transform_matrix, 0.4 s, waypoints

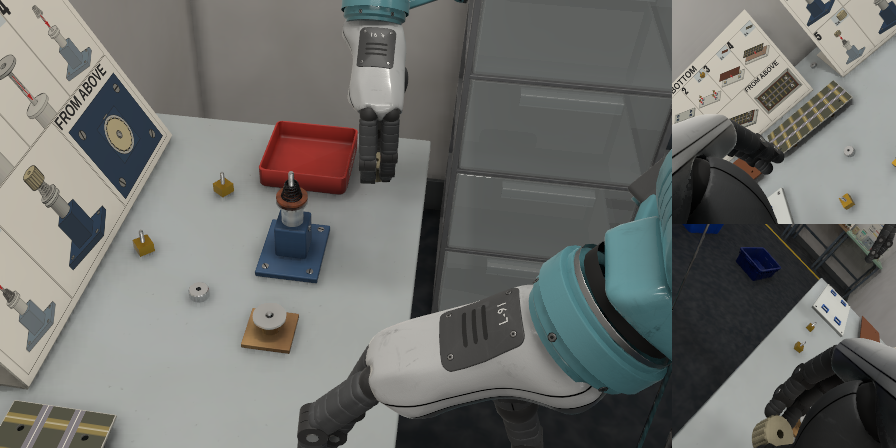R 420 -264 133, 0 0 -100, 6 100 0, 22, tips 15 28 124, 24 63 125, 7 66 125. L 387 135 228, 0 0 -100, -100 0 0, 96, tips 15 12 123, 21 -106 124, 4 -106 125. Base. Camera 427 378 614, 4 -75 -66, -100 -7 1
right matrix: -0.998 0.064 -0.002 0.420 0.064 0.998 -0.002 -0.264 0.002 -0.002 -1.000 0.133; gripper: 0.022; thumb: 0.015 0.028 0.124; index: 0.024 0.063 0.125; middle: 0.007 0.066 0.125
left matrix: 0.000 -1.000 -0.001 0.387 -1.000 0.000 -0.001 0.135 0.001 0.001 -1.000 0.228; gripper: 0.096; thumb: 0.015 0.012 0.123; index: 0.021 -0.106 0.124; middle: 0.004 -0.106 0.125
base: 0.000 0.000 0.000

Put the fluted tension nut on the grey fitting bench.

right matrix: -0.934 0.358 -0.005 0.419 0.358 0.934 -0.001 -0.263 0.005 -0.003 -1.000 0.075; gripper: 0.007; thumb: 0.015 0.043 0.120; index: 0.022 0.056 0.122; middle: 0.006 0.058 0.122
left matrix: 0.000 -1.000 0.000 0.387 -1.000 0.000 0.000 0.135 0.000 0.000 -1.000 0.228
